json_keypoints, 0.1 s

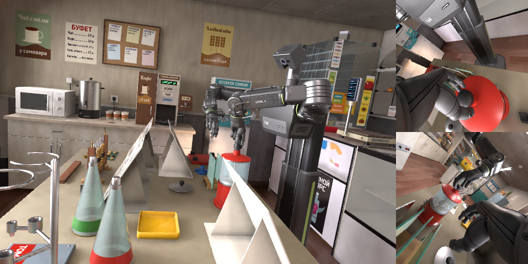R 434 -78 271, 11 24 -96, 23 94 26, 44, tips 13 10 104, 20 67 105, 5 68 105, -8 34 56, -18 33 50. L 424 152 274, 15 14 -98, 70 68 21, 43, tips 12 -11 104, 20 -67 105, 6 -67 105, -8 -34 55, -18 -33 50. Base. Camera 1040 1119 508, -39 -90 -17, -92 38 11
{"right": {"points": [420.0, -106.7, 386.9, 426.3, -108.3, 262.8, 441.1, -47.9, 279.5], "thumb": [13.0, 10.4, 104.4], "index": [19.9, 67.4, 105.3], "middle": [5.1, 67.5, 105.0], "ring": [-8.5, 33.6, 55.7], "little": [-18.0, 33.0, 50.1]}, "left": {"points": [406.0, 135.1, 391.8, 446.2, 173.1, 280.8, 402.1, 130.3, 267.9], "thumb": [12.4, -11.3, 104.3], "index": [20.3, -66.7, 105.0], "middle": [5.6, -66.7, 104.9], "ring": [-8.1, -33.7, 55.4], "little": [-17.5, -33.2, 49.7]}, "base": [0.0, 0.0, 0.000]}

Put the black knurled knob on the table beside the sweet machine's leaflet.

{"right": {"points": [420.1, -106.6, 386.8, 426.5, -108.0, 262.8, 441.2, -47.9, 279.4], "thumb": [13.0, 10.5, 104.4], "middle": [5.1, 67.2, 105.0], "ring": [-8.5, 33.5, 55.7], "little": [-17.8, 32.7, 49.7]}, "left": {"points": [406.0, 134.8, 391.7, 443.5, 170.7, 280.0, 404.6, 132.8, 268.6], "thumb": [12.4, -16.8, 104.3], "index": [20.3, -61.2, 105.0], "middle": [5.6, -61.7, 104.9], "ring": [-8.1, -33.7, 54.9], "little": [-17.3, -33.1, 49.7]}}
